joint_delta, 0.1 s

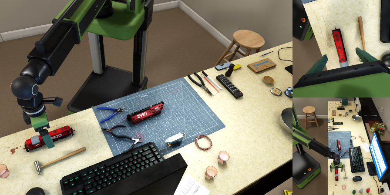R joints -8 187 0 -90 53, 750 97 59, 0 0 -100, 70 71 0, 109. Torso joints 575. Camera 1092 561 829, -64 -15 -75, -30 95 7

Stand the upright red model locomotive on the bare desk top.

T528
